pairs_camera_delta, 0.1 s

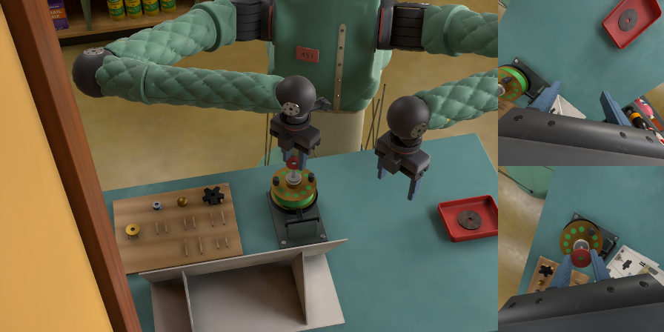R 107 -13 1792, 3 66 75, 77 46 -44, 34. L 330 39 1695, 3 66 75, 68 53 -50, 75. Camera 1514, -4 -66 -75

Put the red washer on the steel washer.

R: position x=-1 y=+3 z=+1 grip=-5 | L: position x=+0 y=+0 z=+0
